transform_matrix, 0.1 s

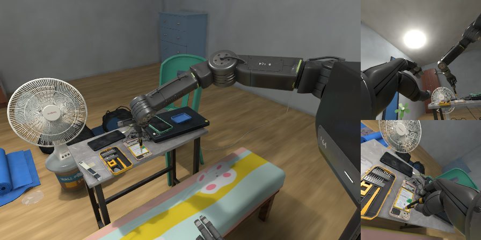R 668 -291 106, -2 -7 -100, 47 -88 5, 6, tips 12 30 104, 19 48 105, 5 49 104, -9 36 47, -18 35 42. L 399 81 110, 54 -82 -19, -42 -7 -90, 40, tips 13 -13 104, 20 -66 105, 5 -66 105, -9 -34 56, -18 -33 50. Camera 416 414 602, 11 -86 -50, -99 -13 0
right matrix: 0.884 0.468 -0.019 0.668 0.466 -0.882 -0.066 -0.291 -0.048 0.049 -0.998 0.106; gripper: 0.006; thumb: 0.012 0.030 0.104; index: 0.019 0.048 0.105; middle: 0.005 0.049 0.104; ring: -0.009 0.036 0.047; little: -0.018 0.035 0.042
left matrix: -0.724 -0.424 0.544 0.399 -0.574 -0.067 -0.816 0.081 0.383 -0.903 -0.194 0.110; gripper: 0.040; thumb: 0.013 -0.013 0.104; index: 0.020 -0.066 0.105; middle: 0.005 -0.066 0.105; ring: -0.009 -0.034 0.056; little: -0.018 -0.033 0.050

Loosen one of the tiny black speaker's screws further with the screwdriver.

right matrix: 0.883 0.469 -0.021 0.669 0.467 -0.882 -0.068 -0.290 -0.050 0.050 -0.997 0.106; gripper: 0.000; thumb: 0.015 0.047 0.097; index: 0.018 0.040 0.101; middle: 0.005 0.040 0.100
left matrix: -0.724 -0.424 0.544 0.399 -0.574 -0.066 -0.816 0.081 0.382 -0.903 -0.195 0.110; ring: -0.009 -0.034 0.055
